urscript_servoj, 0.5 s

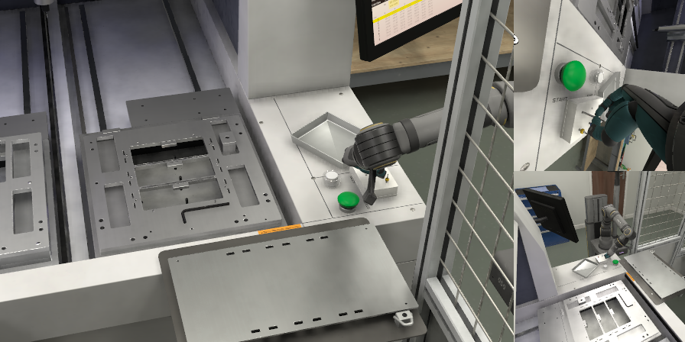R joints 26 20 25 85 -53 92 47, 425 -173 44, -63 -24 -74, 50 -85 -15, 0, tips 15 29 90, 16 44 92, 5 36 58. Torso joints 388. Camera 932 923 979, -20 -76 -62, -97 25 0
servoj([0.4555, 0.3435, 0.4410, 1.4906, -0.9318, 1.6053, 0.8139])
rq_move(255)
set_thumb([0.015, 0.029, 0.090])
set_index([0.016, 0.044, 0.092])
set_middle([0.005, 0.036, 0.058])
set_torso([0.388])

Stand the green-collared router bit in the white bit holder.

servoj([0.4579, 0.3417, 0.4394, 1.4986, -0.9313, 1.5987, 0.8169])
set_thumb([0.015, 0.032, 0.089])
set_index([0.016, 0.042, 0.091])
